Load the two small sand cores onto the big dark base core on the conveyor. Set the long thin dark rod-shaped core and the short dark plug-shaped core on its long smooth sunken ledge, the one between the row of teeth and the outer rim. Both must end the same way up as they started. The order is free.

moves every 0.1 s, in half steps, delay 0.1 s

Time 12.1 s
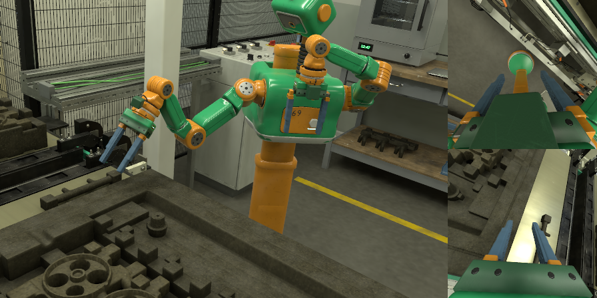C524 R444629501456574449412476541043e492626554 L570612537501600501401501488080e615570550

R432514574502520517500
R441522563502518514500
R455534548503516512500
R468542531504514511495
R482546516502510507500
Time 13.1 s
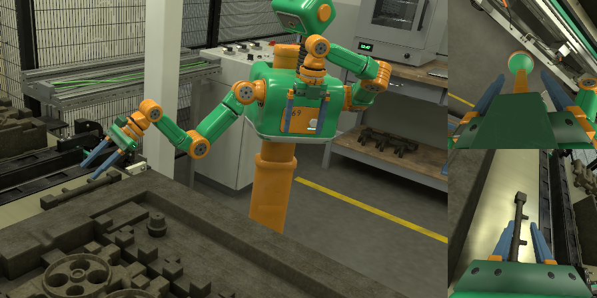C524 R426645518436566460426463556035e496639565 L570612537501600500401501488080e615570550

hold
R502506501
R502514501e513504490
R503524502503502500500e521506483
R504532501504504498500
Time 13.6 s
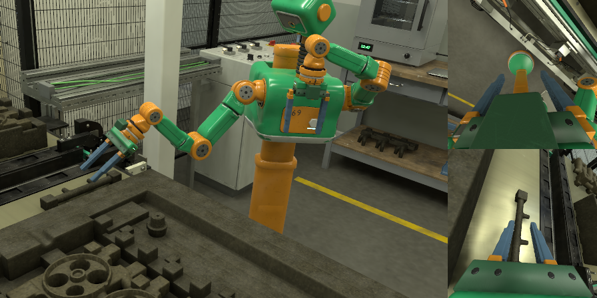C524 R426647518436566461427462557035e497639564 L569612537501600500401501488080e615570550

R503534502504504498500
R499532504
R497526508
R497520508
R497514508
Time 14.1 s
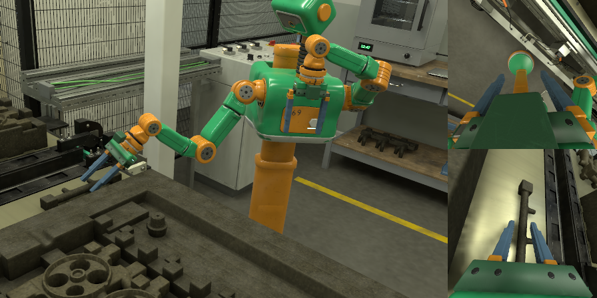C524 R425656518436567464428462557035e501642564 L569612537501600500401501488080e615569550

R499508504
R502502504
hold
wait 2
R500502503502500501491
R500502503502500501465
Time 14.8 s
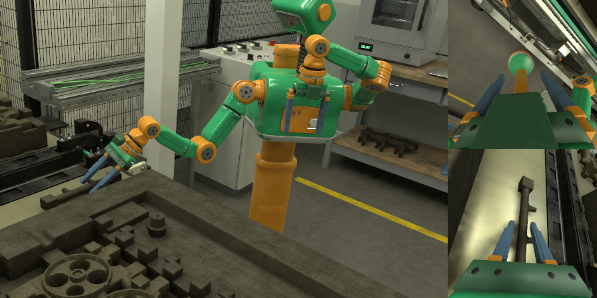C524 R425658519436567464428462557035e501642565 L570612537501600500401501488080e615569550

hold
hold
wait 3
R503490502
R503476502498496499500
R504450501498492499500
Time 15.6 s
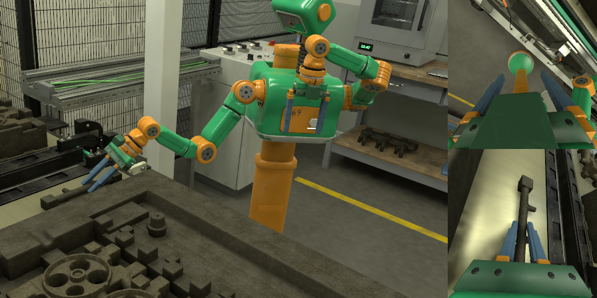C524 R425658519435567464428461557020e501642565 L569612537501600500401501488080e615570550

R506430502499490502500
R509414505499486502500e465470496
R513408500499482502500e458460495
R523418487499480502500e466462491
R535434474499478502500
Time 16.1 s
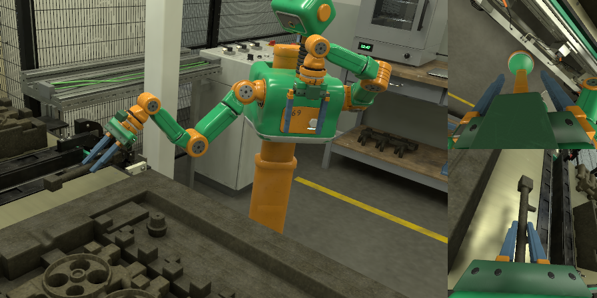C524 R427639519440568457421461548020e494635563 L570612537501600500401501488080e615570550

R555456456499472502500
R571474442497466500500
R581486432498464499500
R588492427498462499500
R591496426498462499500
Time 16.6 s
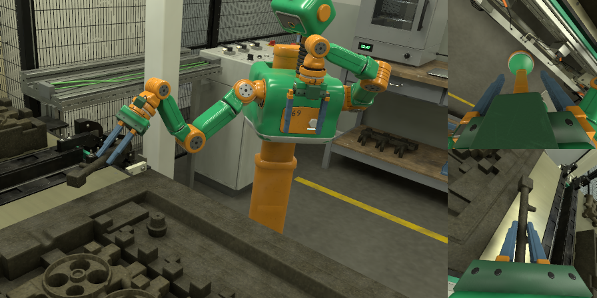C524 R442629506453568443412461526020e493631558 L570612537501600500401501488080e615570550

R591498426497462500500e518500481
R590496428497462500500e516496480
R591496429497462498500e518492474
R592496428497462498500e521490470
R592494428497462500500
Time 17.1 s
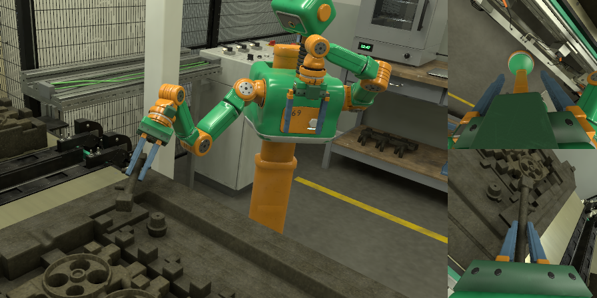C524 R465629486475568431408461495020e498630552 L569612537501600500401501488080e615570550

R591494429497462500500
R593496430497462500500
R593496433497462498500
R590494434497462498500
R591494432497462500500
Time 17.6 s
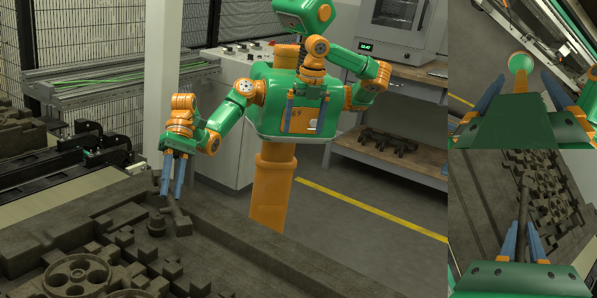C524 R489629466500568427415461464020e504625543 L570612537501600500401501488080e615570550

R589496435497464500500
R580502443496468499500
R564512454496474499500
R545528469497482500500
R528542481497490500500
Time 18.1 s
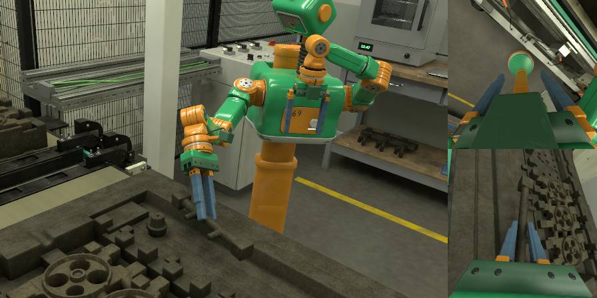C524 R510630449523568430430461440020e512613534 L570612537501600500401501488080e615569550

R512548491497496500500
R503546500
R502534501
R502520504
R503508505
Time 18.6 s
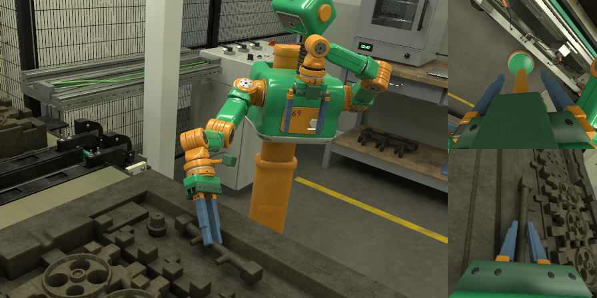C524 R513642445526567430433461437020e513615534 L569612537501600500401501488080e615569550

hold
hold
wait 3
R502496507
hold
hold
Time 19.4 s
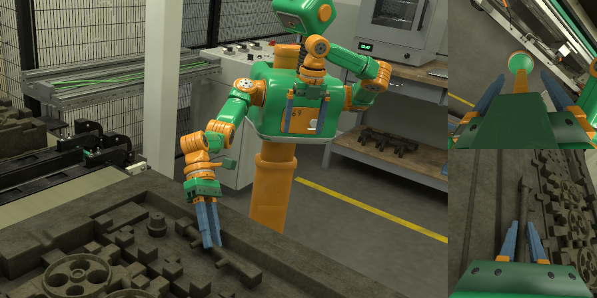C524 R513643445526567430433461437020e513616535 L569612537501600500401501488080e615569550

hold
R503500505
R502504507
R502508507
R502510504
R502508504
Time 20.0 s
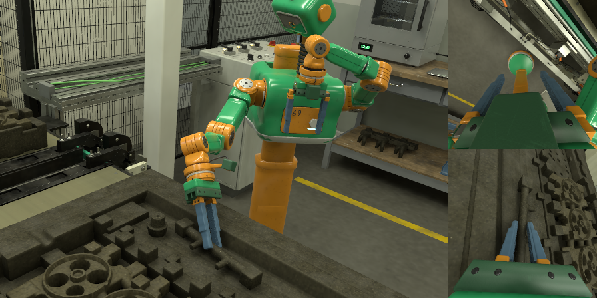C524 R513644445526567430433461437020e513617535 L570612537501600500401501488080e615569550

R503498505
hold
hold
hold
hold
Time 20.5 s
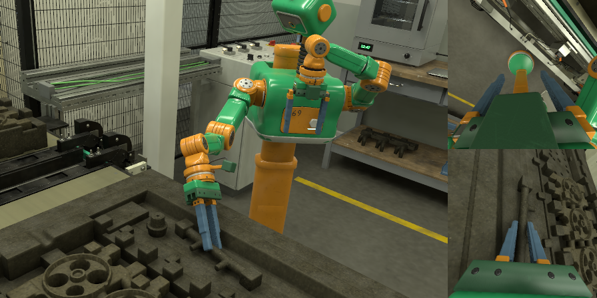C524 R513645445526567430433461437020e513617535 L569612537501600500401501488080e615570550

hold
R502498504500500500514
hold
hold
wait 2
R502492507
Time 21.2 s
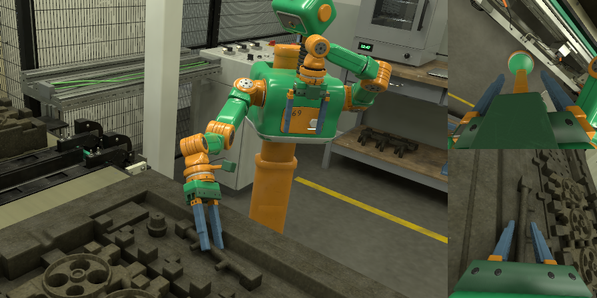C524 R513644445526567430433461437034e513616535 L570612537501600500401501488080e615570550

R504482508
R503462512
R500444516500500500512
R494428521
R491418524500500500528
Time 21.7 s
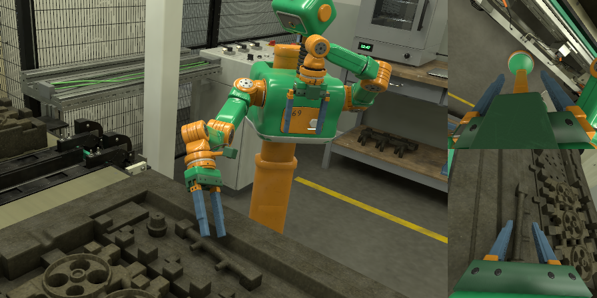C524 R513635448526567430433461437046e513616535 L570612537501600500401501488080e615570550

R490414525
R493420525500498500513
R497440520
R497460513500500500500
R499480507
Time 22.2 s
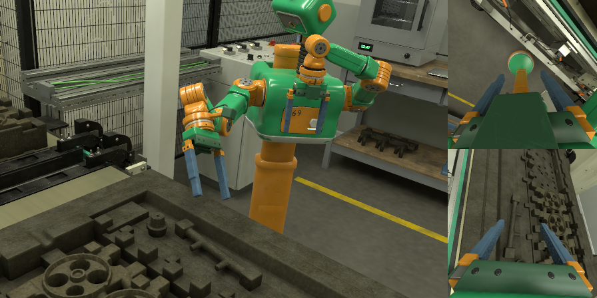C524 R510616453526567431433460437080e511606533 L570612537501600500401501488080e615570550

hold
hold
hold
hold
hold
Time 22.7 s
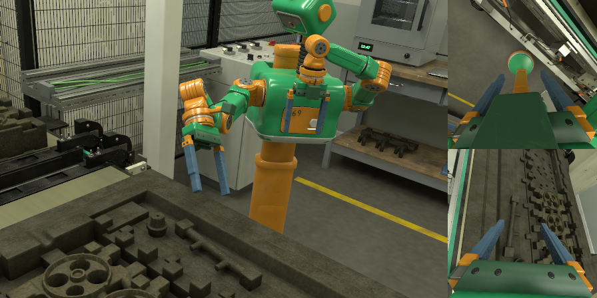C524 R510615453526567431433461437080e511605533 L569612537501600500401501488080e615570550

hold
hold
hold
hold
hold
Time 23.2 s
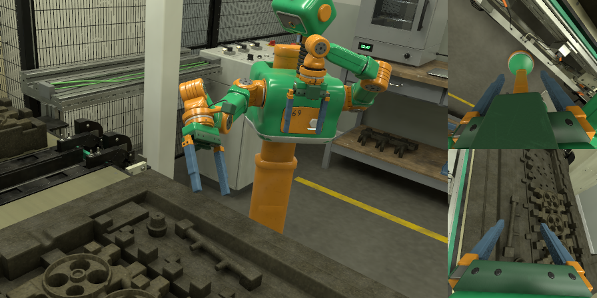C524 R510614453526567431433461437080e511605533 L570612537501600500401501488080e615570550

done
